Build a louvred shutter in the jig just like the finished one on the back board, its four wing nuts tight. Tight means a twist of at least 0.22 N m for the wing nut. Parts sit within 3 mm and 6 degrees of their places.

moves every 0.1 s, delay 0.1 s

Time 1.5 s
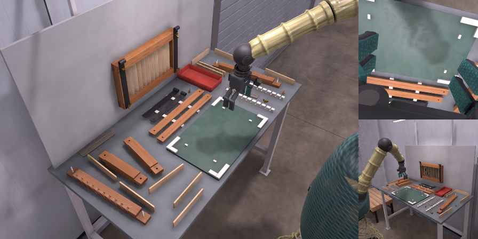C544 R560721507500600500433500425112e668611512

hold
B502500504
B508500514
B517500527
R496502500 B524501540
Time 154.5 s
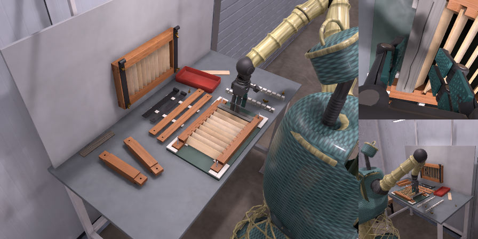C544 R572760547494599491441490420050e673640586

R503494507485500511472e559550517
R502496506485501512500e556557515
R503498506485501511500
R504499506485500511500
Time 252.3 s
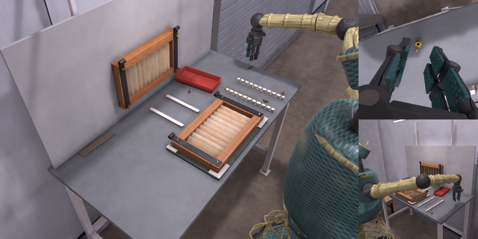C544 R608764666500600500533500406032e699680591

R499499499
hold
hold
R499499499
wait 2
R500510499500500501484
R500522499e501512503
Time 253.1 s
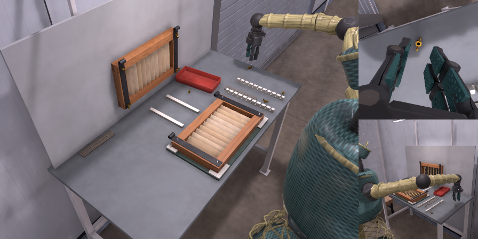C544 R608765666500600500533500406032e699681591

R501530499e499514504
R500532499e497513504
R499527499e497511503
R499519499
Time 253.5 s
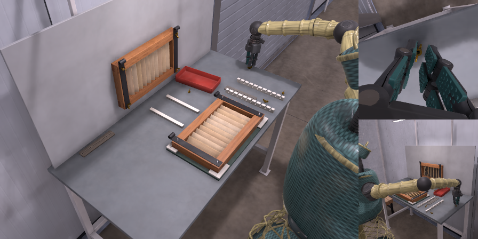C544 R608779666500600500533500406016e698686593

R500509499
hold
hold
R499499499500499500484
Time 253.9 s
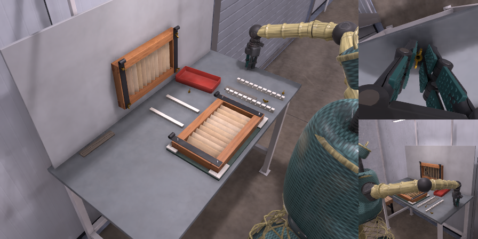C544 R608781666500600500533500406016e698687593

hold
hold
hold
hold
hold
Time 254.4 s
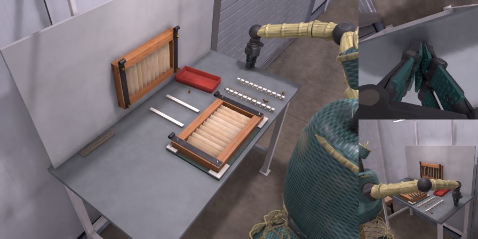C544 R608781666500600500534500406003e698687593

R500487500
R500473499
R499459498e504485496
R497453495e505484495
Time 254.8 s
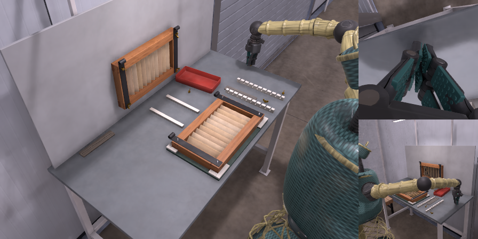C544 R608771666499600500534500406003e699683592

R490456484e505482494
R483465471e504482494
R477481461e501485495
R473494455e498489497
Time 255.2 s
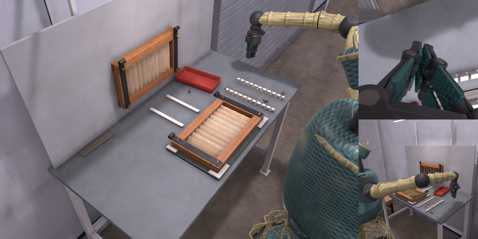C544 R601756654499600501534501406003e701676589

R472499453e495491498
R472500453e493491498
R472500453e491490498
R472500453e489491499
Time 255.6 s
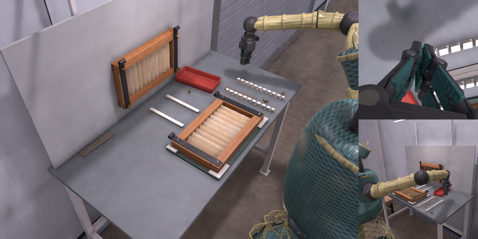C544 R589756634500600500534501406003e698671588

R471500452e487492499
R472500453e484492499
R472499453e482489498
R472499453e480489498
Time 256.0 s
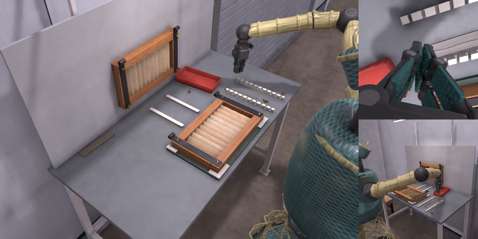C544 R577756613500600500534500406003e691666588

R471499453e478491498
R471500453e476491498
R472500453499499500500e474490497
R473500454e473490496
